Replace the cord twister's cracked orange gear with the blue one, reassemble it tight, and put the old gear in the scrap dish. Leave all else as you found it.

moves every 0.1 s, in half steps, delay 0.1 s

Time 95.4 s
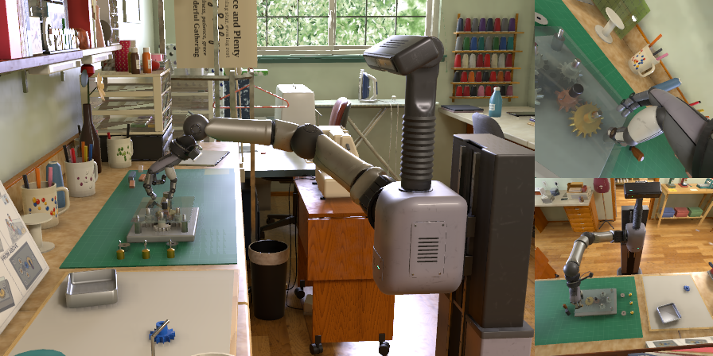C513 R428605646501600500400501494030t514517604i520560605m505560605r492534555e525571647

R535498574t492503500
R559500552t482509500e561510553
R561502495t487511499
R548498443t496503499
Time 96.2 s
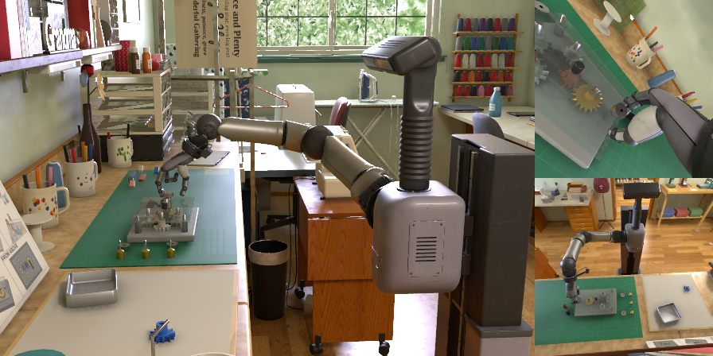C513 R435605650499600500400499495037t512519604i519568606m504568606r492534555e533571654

R446498509i500498500
R454502554m500499500
R478500579
R505496583i500501500
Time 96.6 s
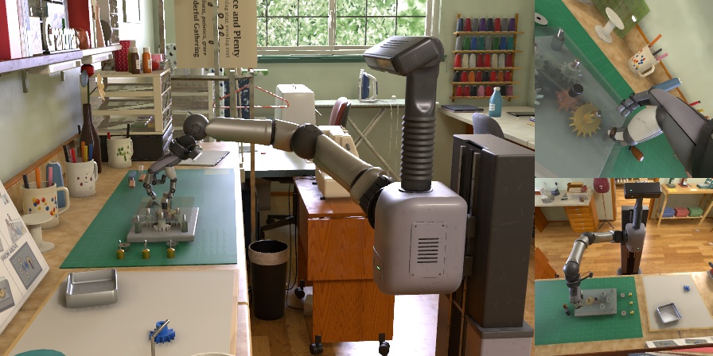C513 R428605646501600500400501494030t514517605i520559605m505560605r492534555e525571647

R535498574t492503500
R559500552t482508500e561510556
R559502494t489510499
R549496441t497503499
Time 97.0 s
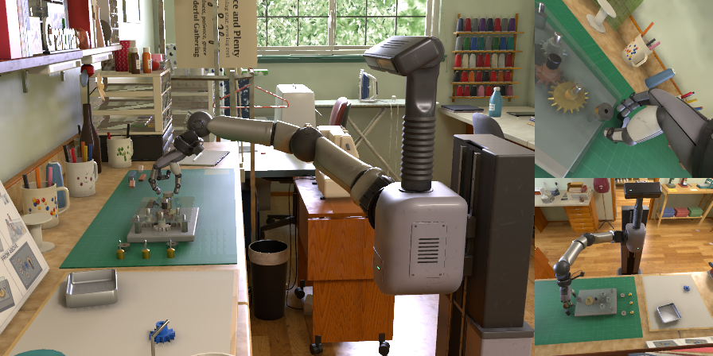C513 R431605658500600500400500494032t515516605i520560605m506560605r492534555e527573650

R523494412t501500500
R500498406
R472498423i501488499
R452498456i500492499m501491498
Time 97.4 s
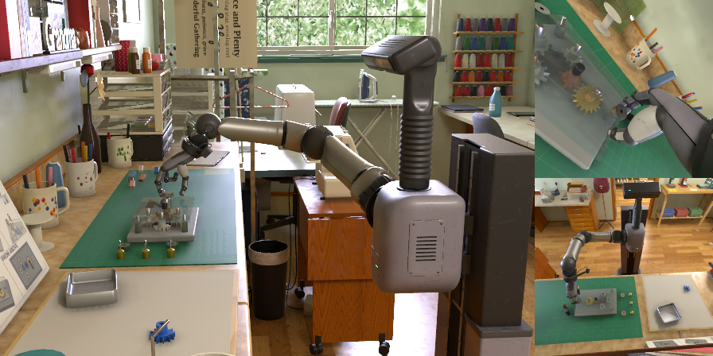C513 R435605649499600500400499495036t512518604i520567606m504568607r492534555e533571654

R443498513i500498500m500496499
R453502553i501500500m500499500
R479500578
R505496583i500501500m500501500
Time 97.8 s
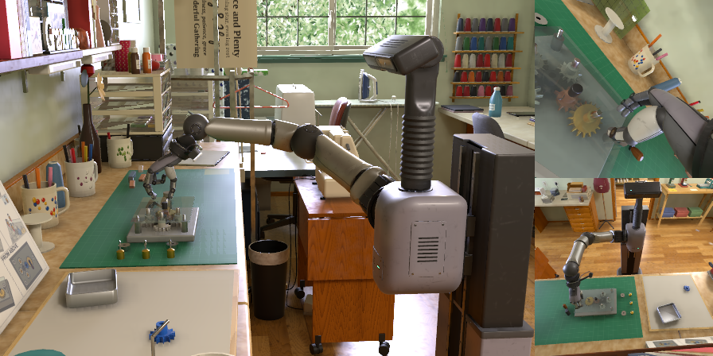C513 R428605646501600500400501494030t514517605i520560605m505560605r492534555e525571647

R535500574t492504499
R557504548t488511499e561512553
R558502489t495507499
R547494445t498502500
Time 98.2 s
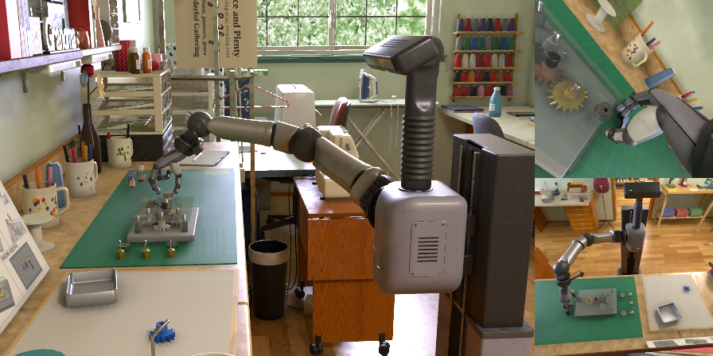C513 R431605658500600500400500494031t514517604i520560605m505561605r492534555e527573650

R507494442
R476498460t501499500
R472498477i502490499
Ri501492499
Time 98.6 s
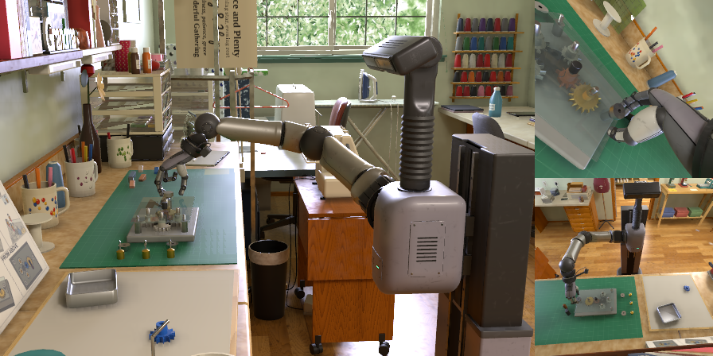C513 R434605651500600500400500494032t512519604i520566606m505562605r492534555e531572653

R494498498i500497500
Ri500500501
hold
Ri500501500
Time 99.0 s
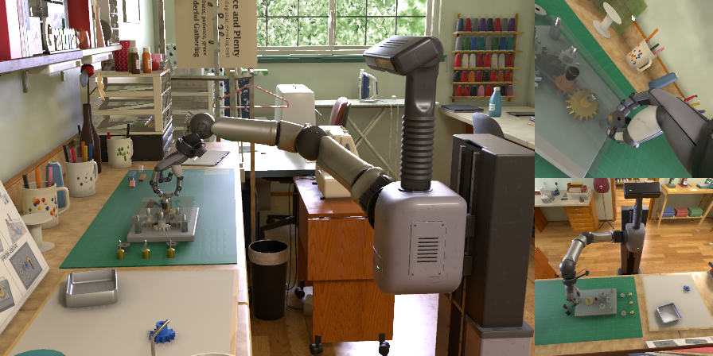C513 R432605650500600500400500494029t513518604i520559605m505561605r492534555e529572651

hold
Rt500503500i500494499m500496500
Rt500504500i500495500
Ri500495500m500496500
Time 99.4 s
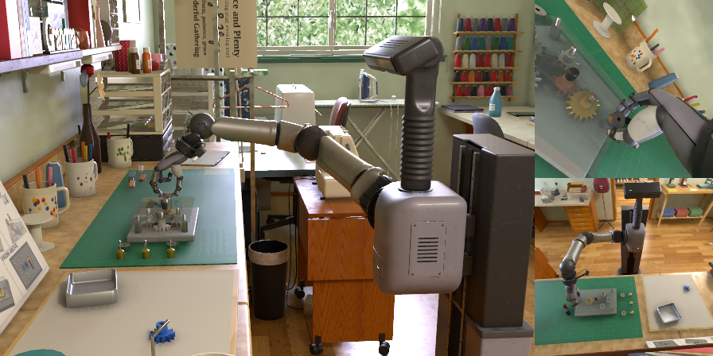C513 R432605650500600500400500494026t513519604i520558605m505559605r492534555e529572651

Rt500499500i500501500m500495500
hold
Rm500498500
Rt500505499i499496499m500499499
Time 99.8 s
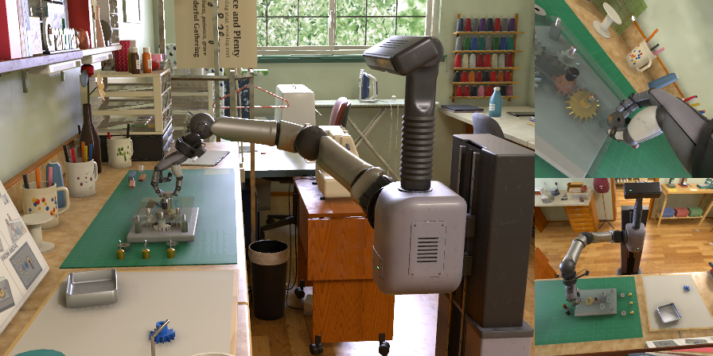C513 R432605650500600500400500494025t513519604i520557605m505555605r492534555e529572651

Rt500509498i499494499m500497498r500500497
Rt500507499i499496500m500498499
Rm500497499
R502496497t501507499i500496499r500500498
R502488497t501509499i500495499m500496499r500500498
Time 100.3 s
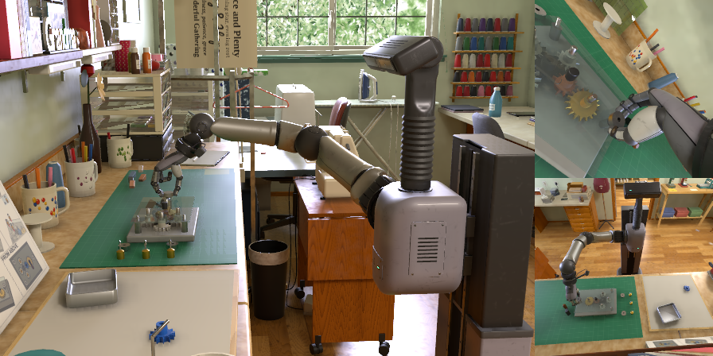C513 R432605650500600500400500494022t512521604i520556605m505555605r492534552e529572651

R502476497t501509498r500500498
R502466497t501510498i499494499m499495499r500500498
R503460492r500500498
R502462468
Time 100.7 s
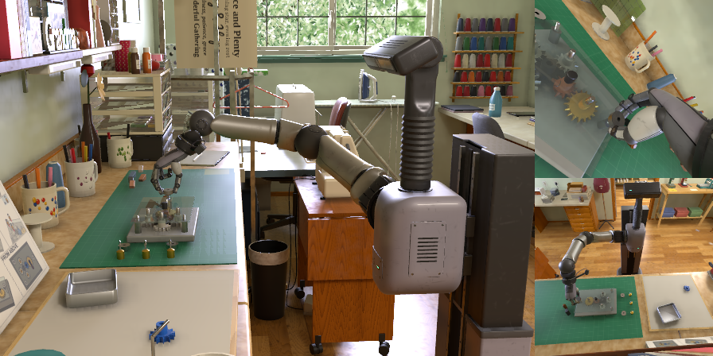C513 R432602650500600500400500494021t512522604i520556606m505555605r492534550e528571650

R500464435r500501498
R497474397
R497484372e493476478
R497492358e487476472
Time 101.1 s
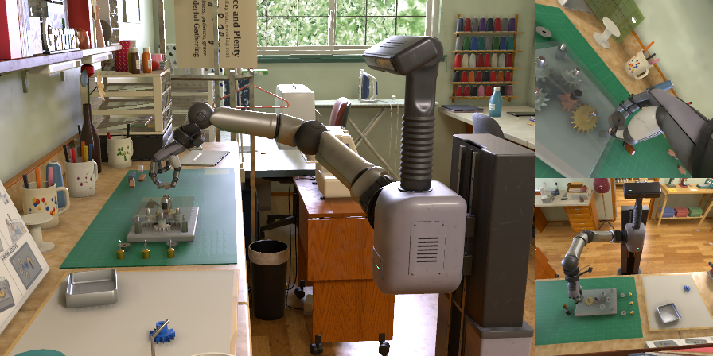C513 R432597642500600500400500494020t512522604i520555606m505554605r492535548e528567648

R497498354t501511497i499493498r499501499e482476466
R498498352t502513497i499492498m500495498e479470457
R498500352t502514496i499491497m500494497e474470449
R497504354e470472444
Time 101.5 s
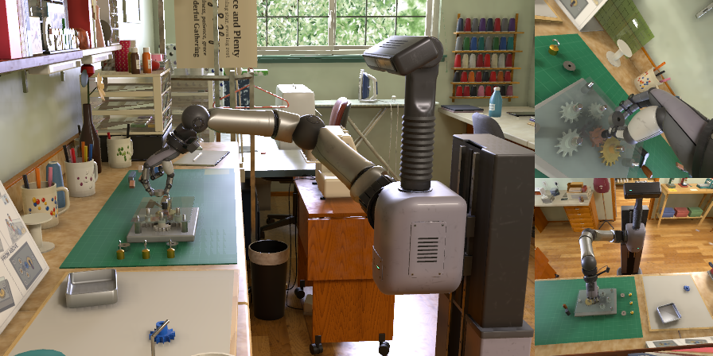C513 R431596618500600500400500494020t512522604i520555606m505554605r491536547e525563642

R497516358m500495498e468478440
R497546372e469488446
R498576395e469502457
R501596431t501512497i498493498m501496499
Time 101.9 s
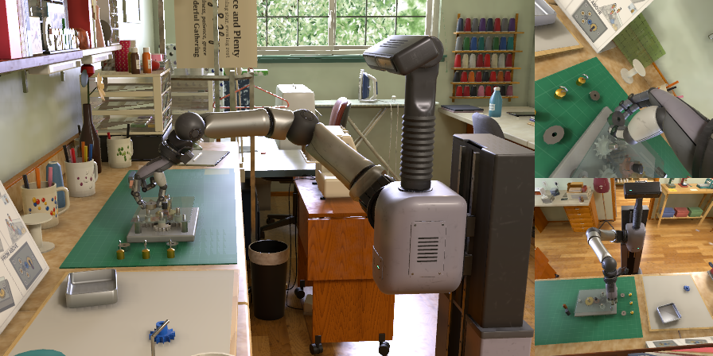C513 R431599595500600500400500494020t513522604i521555605m505554605r491536547e520558632

R501598462t501510498m501497499
R502582482t501509498i498494498
R502560494
R502532497t502510498
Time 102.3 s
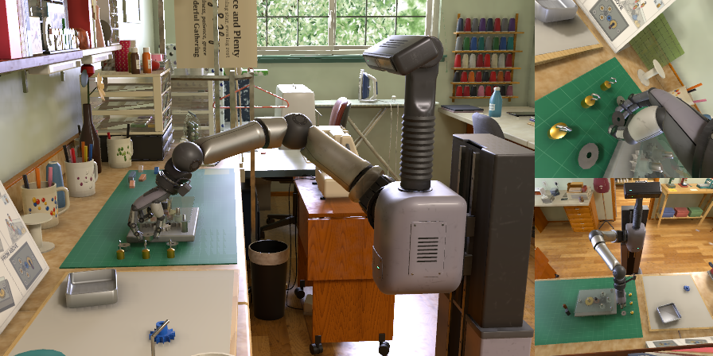C513 R430614586500600500400500494020t512521604i520555605m505554605r491536547e516561629

hold
hold
hold
Rt501506499i500496499m500498499
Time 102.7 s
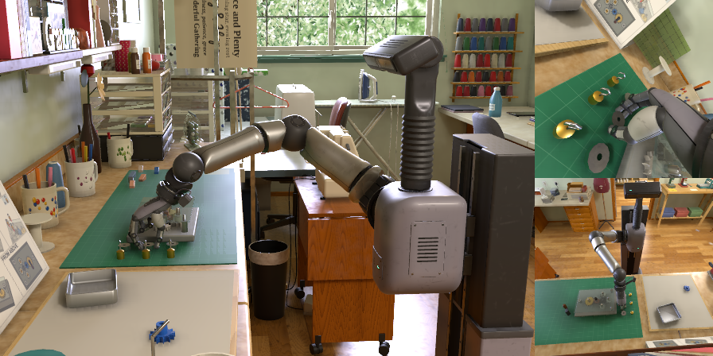C513 R430619586500600500400500494022t512520605i520556605m506555605r491536547e516561629

R501500498t500499500i500499500m500499500
Rt500498500i500501500m500501500
Rt500497500i499503500m500503500
Rm500503500
Ri500502500
Rm500502500r500499502
Rt500501500i500501500m500502500r500499504
Ri500501500r500500505
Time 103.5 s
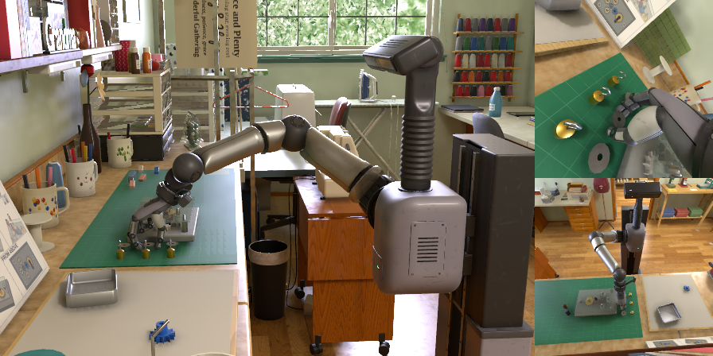C513 R430619586500600500400500494027t512518604i520559605m506558605r491536547e516562629

Rr501499505
R501484498r501499504
R501460498r500499503
R504430505r500499502e512486503
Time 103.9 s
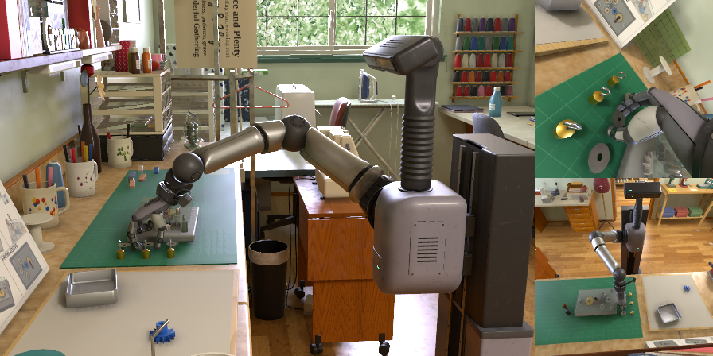C513 R430619586500600500400500494028t512519605i520559605m506559605r492534553e516561629

R505404518e518484510
R507398543r500500501
R510412574
R511440602
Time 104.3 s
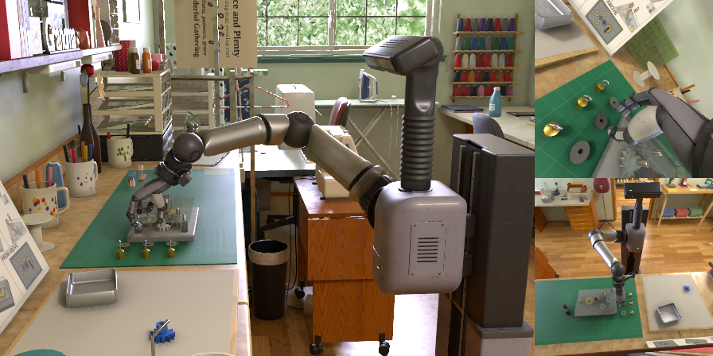C513 R431606589500600500400500494028t512519605i520559605m506559605r492534555e518559630

R512468619
R512486626e535524562
R513494627e534530561
R512500614e530530552
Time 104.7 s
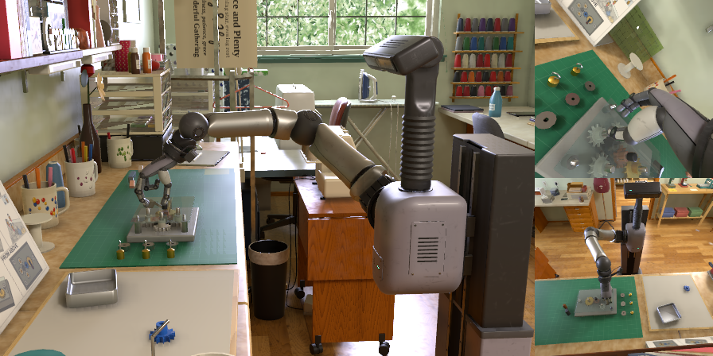C513 R432598607500600500400500494027t512519605i520559605m506559605r491534556e524560639

R511504592
R508506560
hold
R502502511
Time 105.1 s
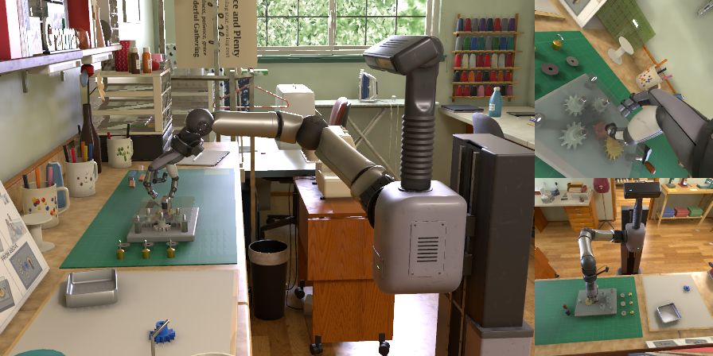C513 R434599624500600500400500494027t512519605i520559605m506559605r491534556e528564646

hold
hold
hold
R502512497
R502526497
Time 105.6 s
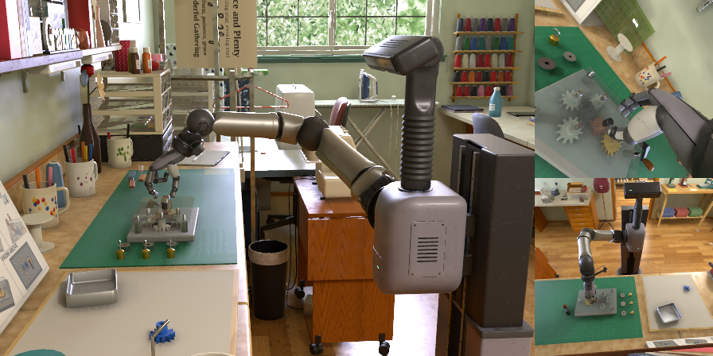C513 R434599626500600500400500494027t512519605i520559605m506559605r491534556e529565647

R502536497
R501534498
R501522498
hold
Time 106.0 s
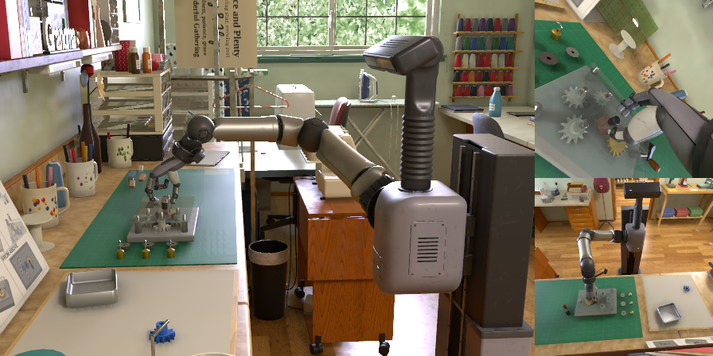C513 R434604626500600500400500494027t512519605i520559605m506559605r491534556e529566648

hold
hold
hold
Rt500505500i500495500m500495500
hold
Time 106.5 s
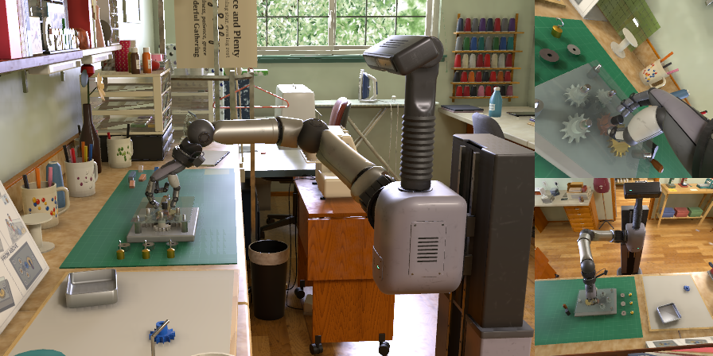C513 R434606626500600500400500494027t512519605i520559605m506559605r491534556e529566648

Rt500505500i500495500m500495500
Rt500504500i500495500m500495500
Rt500504500i500495500m500495500
Rt500504500i500495500m500495500
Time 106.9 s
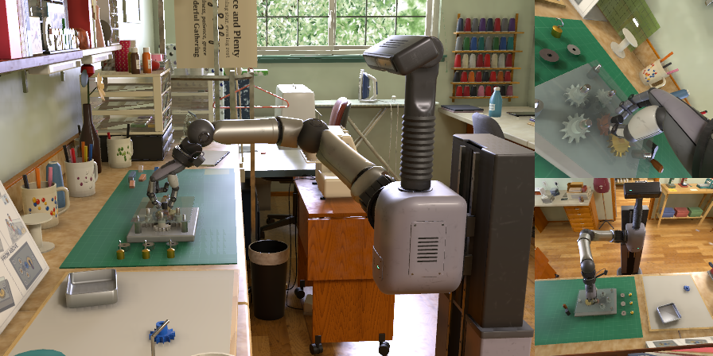C513 R434605626500600500400500494015t513525605i520553605m506553605r491534556e529566648

Rt500505500i500495500m500495500
Rt500500499i500495500m500495500
Rt500502499i500498499m500499499
Rt501508498i499497499m499497498r500500499
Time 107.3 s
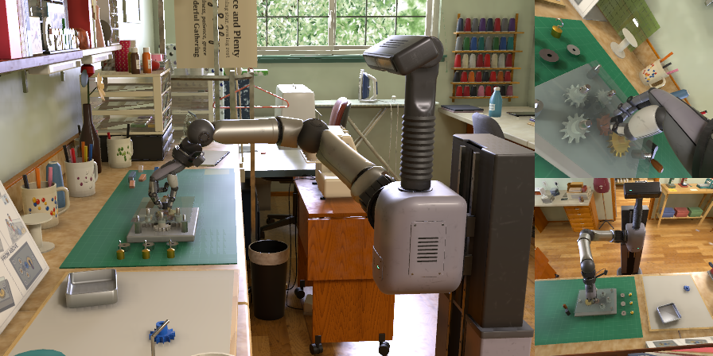C513 R434605626500600500400500494009t513526605i520548606m506549606r491534556e529566648

Rt501515496i499496498m499495497r500500497
Rt502518494i499494498m499493497
Ri499493497
Ri498492497m500492497r500500498
R501490498t501515495r500500498
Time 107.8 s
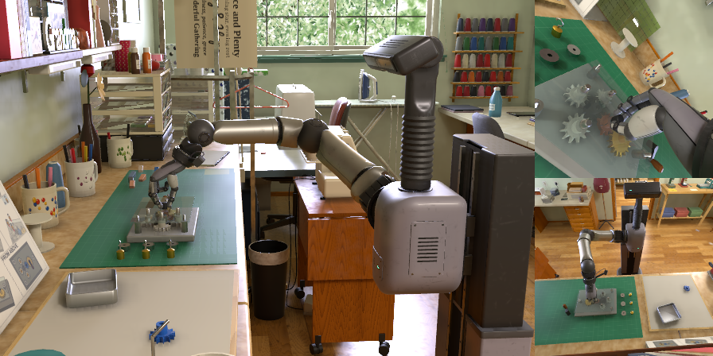C513 R434606626500600500400500494006t513529604i520548605m505549605r491534553e529566648

R501478498r500500498
R502466497r500500498
R502458497
R504454498i499492497r500501498
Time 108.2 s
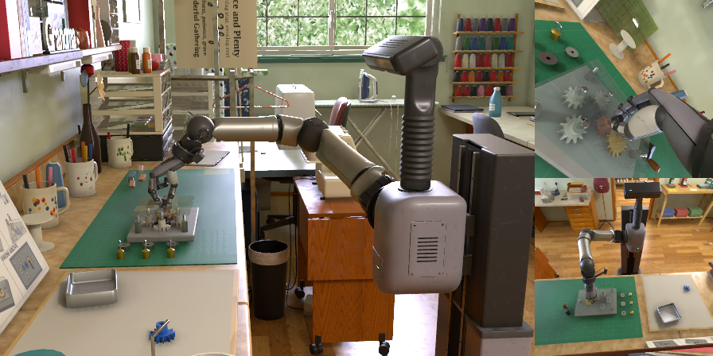C513 R434602626500600500400500494007t513529604i520548605m505549606r492534550e529566648

R503452499
R507452514
R514452541m499492496r500501498
R524460576e520512523
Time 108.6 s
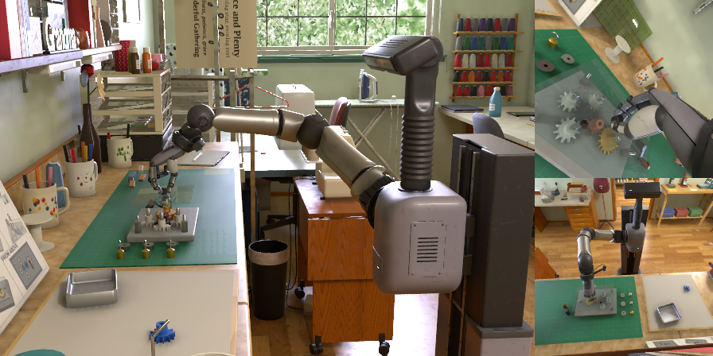C513 R434595627500600500400500494006t513529604i520548605m505549606r491535549e529563646

R531474605e527524535
R536488626
R539494632
R539496635
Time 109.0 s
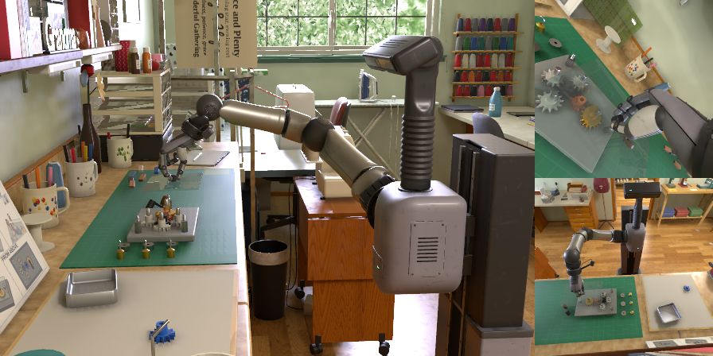C513 R439591644500600500400500494006t513529604i520548605m504548605r491536547e533566651

R541496633
R541500633
R539502632
R538520627
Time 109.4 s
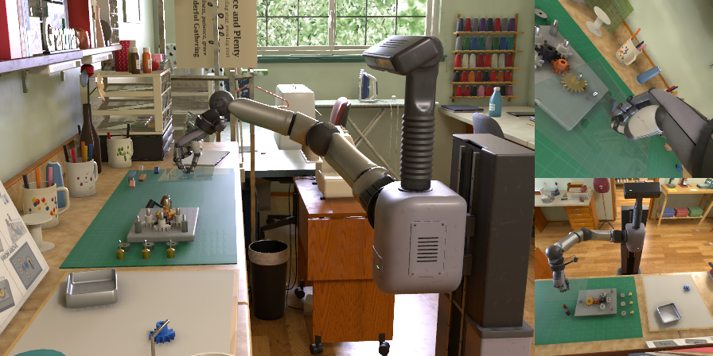C513 R445591667500600500400500494006t513529604i520548605m504548605r491536547e537570655

R534544617
R527574596
R519596566
R512598537t500514495r500501500
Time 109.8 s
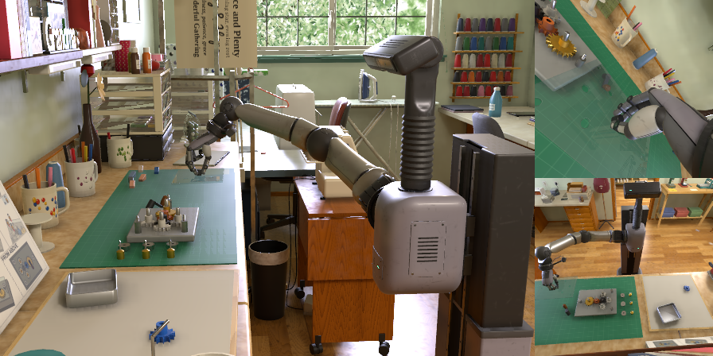C513 R450600686500600500400500494006t513530604i520548605m504548605r491536547e537574657

R507582514
R503562502502500501500
R502546497
R502534497
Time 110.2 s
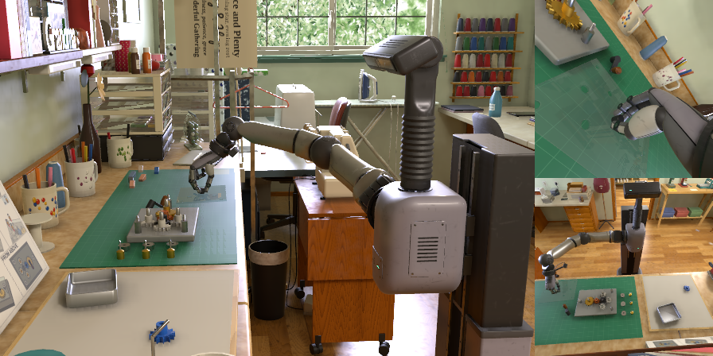C513 R451614689500600500400500494006t512530604i520548605m504548606r491537547e539580660

hold
hold
hold
hold
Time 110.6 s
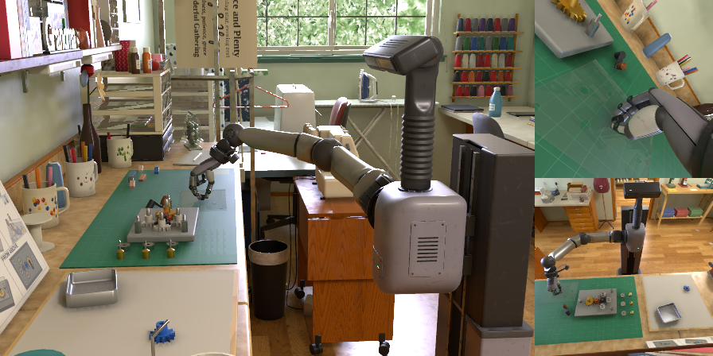C513 R451617689500600500400500494006t512529604i520548605m504548605r491537547e541582661

R501498498t500507498i499496499m500496498
Rt500501500i500499500m500499500e497508501
Rt500499500i500502500m500502500
Rt500498500i500503500m500503500
Rt500497500i500504500m500504500
Rt500492500i500509500m500509500r500499502
